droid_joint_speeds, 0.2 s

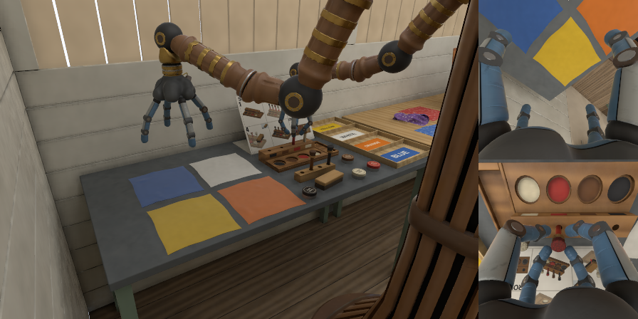R joints -7 29 -7 54 3 -82 -31, 729 -114 120, 0 0 -100, 72 70 0, 44, tips 0 -32 178, 31 0 179, 0 32 179, -31 -1 179. L joints 25 16 7 99 -2 -114 57, 558 526 298, 0 0 -100, 0 -100 0, 195, tips 0 110 179, 110 0 179, 0 -110 179, -110 0 179. Torso joints 693. Base. Camera -364 844 640, 78 -46 -42, -51 -86 -1

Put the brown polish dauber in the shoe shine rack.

[0.01, -0.03, 0.00, 0.11, 0.00, -0.08, 0.00, 0.77, 0.000, 0.000, 0.000, 0.000, 0.000, 0.000, 0.000, 0.000, 0.000, 0.000, 0.000, 0.000, 0.00, 0.00, 0.00, 0.00, 0.00, 0.00, 0.00, 0.00, 0.000, 0.000, 0.000, 0.000, 0.000, 0.000, 0.000, 0.000, 0.000, 0.000, 0.000, 0.000, 0.000, 0.000, 0.000, 0.00]
